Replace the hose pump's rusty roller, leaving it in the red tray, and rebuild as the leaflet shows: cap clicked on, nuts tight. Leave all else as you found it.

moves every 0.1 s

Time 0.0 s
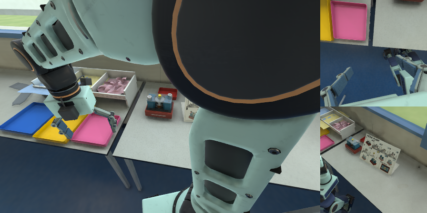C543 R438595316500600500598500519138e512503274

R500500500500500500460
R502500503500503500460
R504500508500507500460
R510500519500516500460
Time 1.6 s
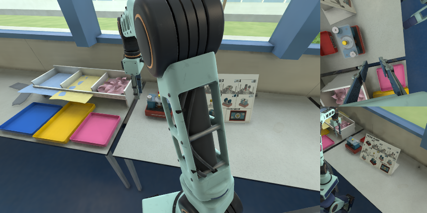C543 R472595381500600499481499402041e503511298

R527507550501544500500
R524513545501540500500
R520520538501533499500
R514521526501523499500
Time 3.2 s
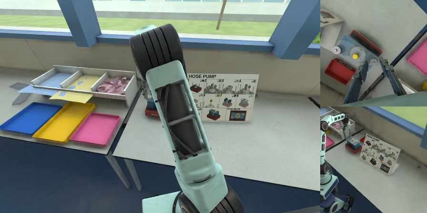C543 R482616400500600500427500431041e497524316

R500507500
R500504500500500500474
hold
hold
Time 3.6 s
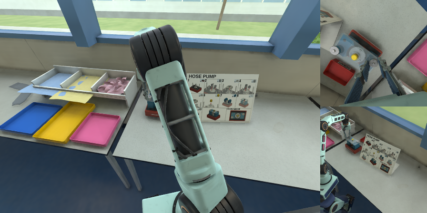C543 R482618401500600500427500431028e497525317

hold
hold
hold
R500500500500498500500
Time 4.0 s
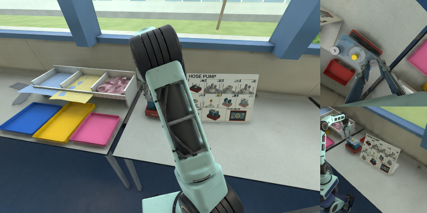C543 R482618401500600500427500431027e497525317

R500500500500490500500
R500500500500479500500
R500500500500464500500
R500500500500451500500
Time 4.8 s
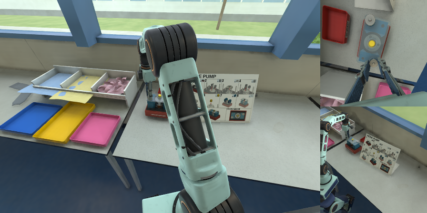C543 R481618401500600500544500410027e503523319

R500500500500443500500
R500500500499443500500
R500500500499442500500
R501500500499442500500
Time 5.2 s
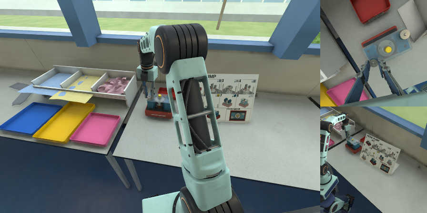C543 R481618401500600500597500475027e508523320

R501500499500443499500
R501500499500443499500
R501500500499443499500
R501500500499443499500
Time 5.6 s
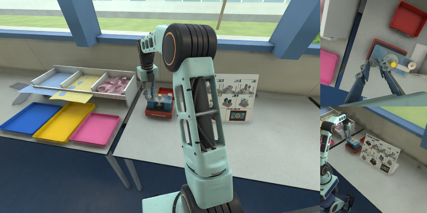C543 R481617401500600500582500557027e513523321

R501500500499442499500
R501500500500443499500
R501500500500443500500
R501500500500443500500
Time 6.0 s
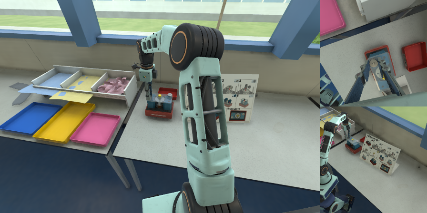C543 R481617401500600500511500599027e518524324

R502500500500442499500
R502500500499442499500
R502500500499443500500
R502500500499442500500
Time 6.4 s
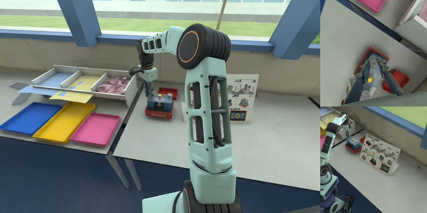C543 R481617400500600500431500573027e523526325

R502500500499443499500
R502500500500446499500
R502500500499458499500
R502500500499471499500
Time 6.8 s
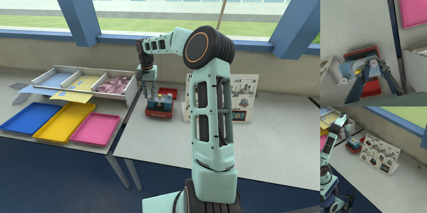C543 R481617400500600500401500510027e527527328

R502500500500486500500
R502500500500496500500
hold
hold
R502500500500500499514
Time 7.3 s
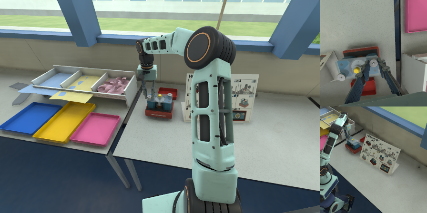C543 R481617400500600500400500502027e528528328

R502500500500500499509
R501500500500501500500
hold
R499500500500505500500
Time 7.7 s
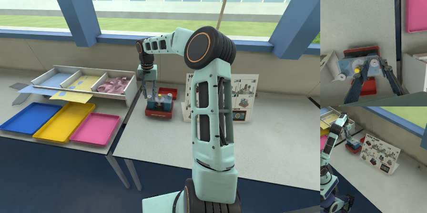C543 R482617401500600500400500503036e528528328

R499500500500514500500
R500500500500529500500
R500500500500544500500
R500500500501553500500
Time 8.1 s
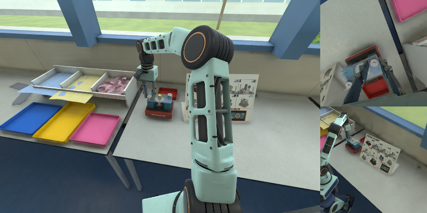C543 R481617401500600500410500543036e525527327

R500500500501556500500
R500500499500557500500
R499500500500557500500
R499499500501557500500
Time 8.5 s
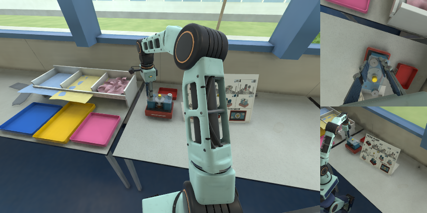C543 R481617400500600500473500596036e520525325

R500499500501557500500
R500500500500556500500
R500500500500558500500
R500500500501558500500
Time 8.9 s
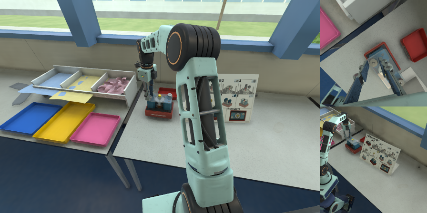C543 R481617400500600500555500584036e515524322

R500500500501557500500
R500500500500557501500
R500500500500557501500
R500500500500558500500
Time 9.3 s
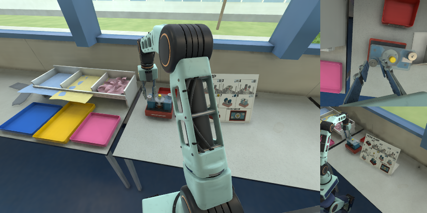C543 R482617401500600500599500514036e510523321

R499500500500558500500
R500501500500557500500
R500500500501557500500
R500500500500557500500
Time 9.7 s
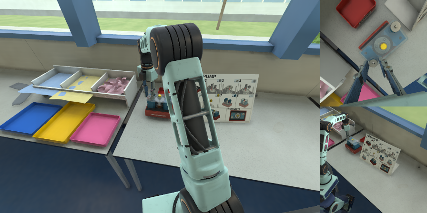C543 R481617401500600500574500433036e505523319

R500500500500557500500
R500501500500558500500
R499500499500557500500
R500500500500557500500
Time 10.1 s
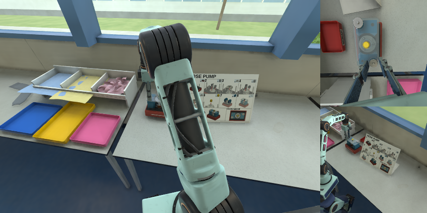C543 R481617400500600500497500400036e500524318

R500500500500556500500
R500500500500549500500
R500500500500535500500
R500500500501522500479
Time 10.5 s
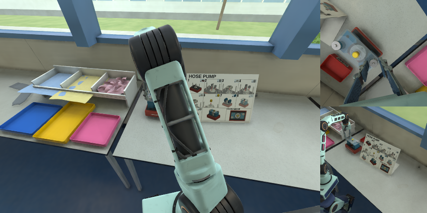C543 R482617401500600500433500426036e496525317

hold
hold
R500500500499500500500
hold
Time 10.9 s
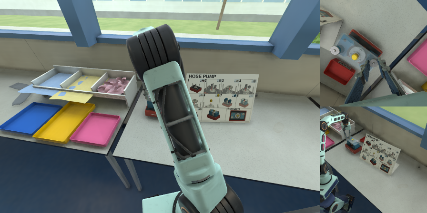C543 R482617401500600500427500431028e496525316

hold
R500500500500494500500
R500500500500485500500
R500500500500472500500
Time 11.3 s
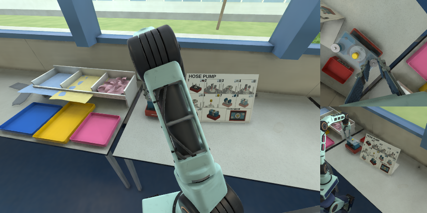C543 R482617401500600500435500424027e496525317

R500500500500457500500
R500500500500447500500
R500499500500443500500
R500499500500443500500
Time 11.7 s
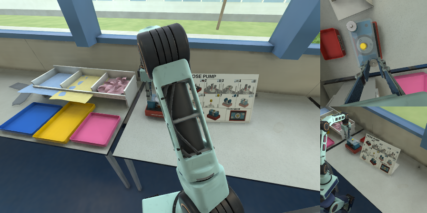C543 R481617401500600500502500400027e501524318

R500499500500443500500
R500499500500443500500
R500499500500442500500
R500499500500442500500
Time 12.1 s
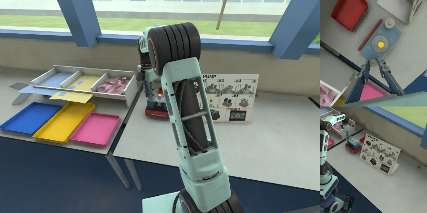C543 R481617401500600500578500437027e506523319

R500499500500443499500
R500498500500442499500
R500498500499443499500
R500498500499442499500
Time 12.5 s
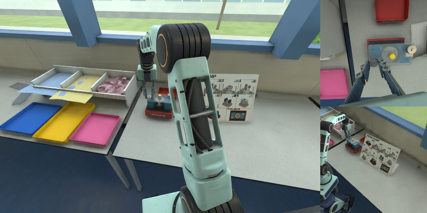C543 R481617401500600500599500517027e510523320

R500498500499442500500
R500498499500442500500
R500498499500442500500e515501505
R500498500500442500500
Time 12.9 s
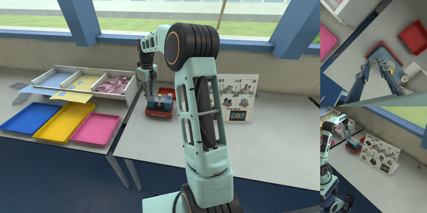C543 R481617400500600500551500586027e516524322

R500498500499442500500
R500498500499443499500
R500498500500442500500
R500498500500443500500
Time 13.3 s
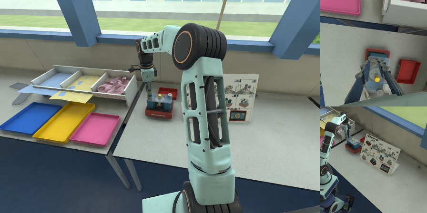C543 R481617400500600500467500595027e521525324

R500498500499443500500
R500497500499442500500
R500497500499444500500
R500497500499452500500
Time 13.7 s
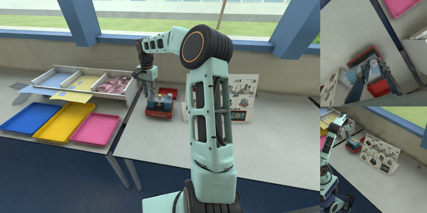C543 R481617400500600500407500538027e526527327

R500497500500464500500
R500497500500478500500
R500498500500491500500
hold
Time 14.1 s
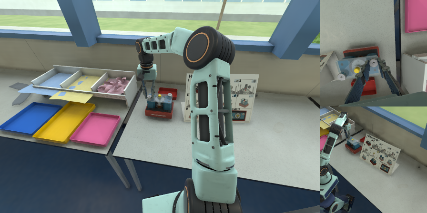C543 R481617400500600500400500502027e528528328

hold
R500498500500500500514
R500498500500500500509
hold
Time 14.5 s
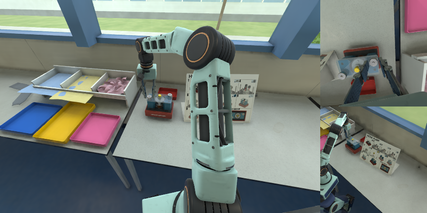C543 R481616401500600500400500502036e527528328

hold
R500501499500505500500
R500500499500515500500
R500500500500529500500
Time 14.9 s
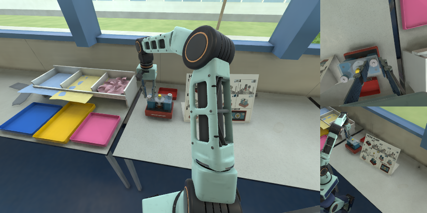C543 R481616401500600500402500518036e527527327

R500500500500543500500
R500500500501552500500
R500500500501557500500
R500500500500557500500
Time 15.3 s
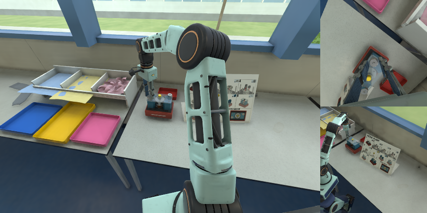C543 R481616400500600500442500582036e523525325

R500500500500558500500
R500500500501558500500
R500500500501558500500
R500500500500557500500
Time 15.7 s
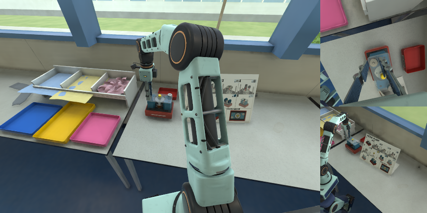C543 R481616401500600500526500597036e517524323

R500500500500558500500
R500500500501557500500
R500500500501557500500
R500500500500558501500
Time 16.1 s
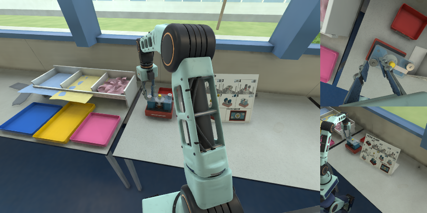C543 R481617401500600500590500544036e512523321

R500501500500557501500
R500501500500558500500
R500500499500558500500
R500500500500556500500
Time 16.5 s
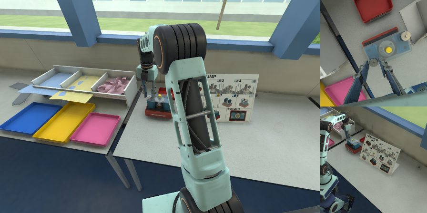C543 R481617400500600500592500460036e508523320

R500500500501557500500
R500501500500558500500
R500500500500558500500
R500501500500557500500
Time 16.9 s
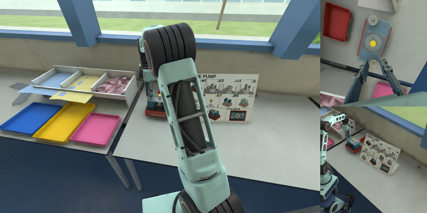C543 R481617401500600500530500405036e503524318

R500501500500557500500
R500500500500558500500
R500500500500558500500
R500500500501549500500
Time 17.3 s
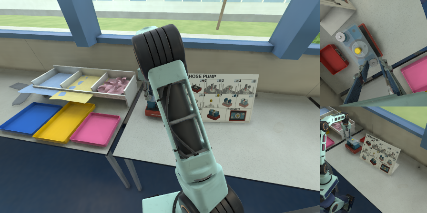C543 R482617401500600500448500414036e498524317

R500501500501536500500
R500500500500522500479
hold
hold
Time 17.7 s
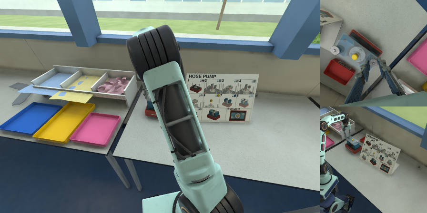C543 R481617401500600500427500431028e496525316

hold
hold
hold
R500500499500495500500
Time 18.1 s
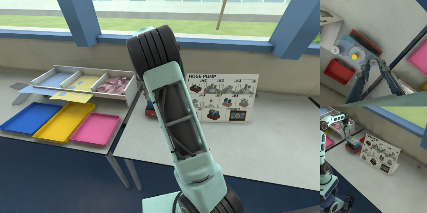C543 R481617401500600500428500430027e496525316

R500500499500486500500
R500500500500472500500
R500500500500456499500
R500499500500446499500
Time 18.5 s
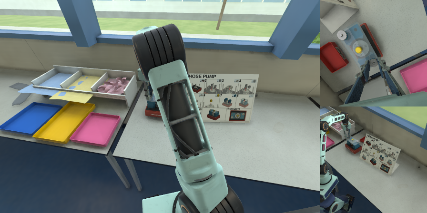C543 R481617401500600500471500404027e498524317

R500499500500444500500
R500499500500443500500
R500499500500442500500
R500499500499443500500
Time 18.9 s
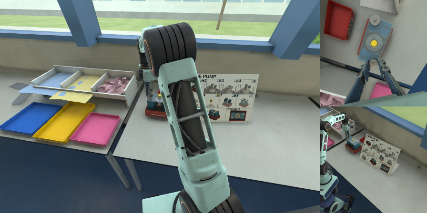C543 R481617401500600500553500415027e503523318

R500499500499443500500
R500499500499442500500
R500498500499443500500
R500498500499442500500
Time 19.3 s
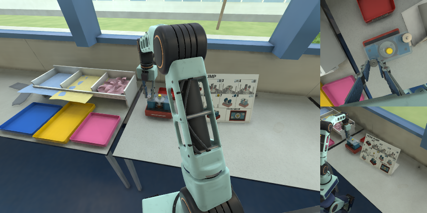C543 R481617400500600500599500484027e508523320

R500498500500443500500
R500498500500442500500
R500498500500442499500
R500498500500442499500
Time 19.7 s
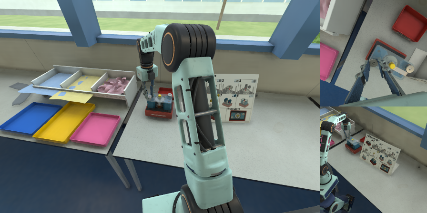C543 R481617400500600500575500566027e513523321

R500498500500443500500e514502505
R500498500500443500500
R500498500500442500500
R500497500499442500500
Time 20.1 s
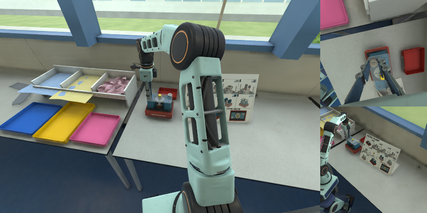C543 R481617400500600500499500600027e518524323

R500497500499443500500
R500497500500444500500
R500497500500443500500
R500497500499443500500
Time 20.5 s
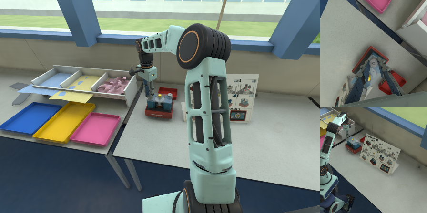C543 R481616400500600500424500565027e523525325

R500497500499442500500
R500497500500451500500
R500497500500464500500
R500497500500479500500
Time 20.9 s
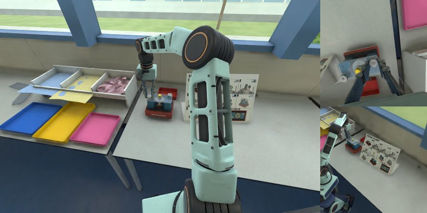C543 R481616400500600500400500506027e527527327

R500497500500491500500
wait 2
R500497500500500500515
R500497500500500500510
hold
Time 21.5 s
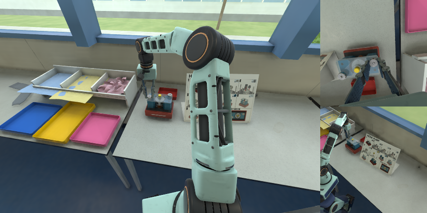C543 R481616400500600500400500502027e527528328

hold
hold
hold
R500502499500502500500
